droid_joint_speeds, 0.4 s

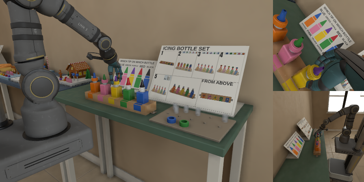R joints 7 -7 17 131 27 23 -35, 421 110 118, -1 0 -100, 91 41 -1, 42, tips 12 12 105, 20 66 105, 5 67 106. Torso joints 509. Base. Camera -98 -661 329, 62 74 -28, 76 -65 -4

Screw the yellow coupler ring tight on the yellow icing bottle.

[-0.01, 0.52, -0.32, -0.58, 0.37, 1.16, -1.96, 0.47, 0.000, 0.000, 0.000, 0.000, 0.000, 0.000, 0.000, 0.000, 0.000, 0.000, 0.000, 0.000, 0.000]
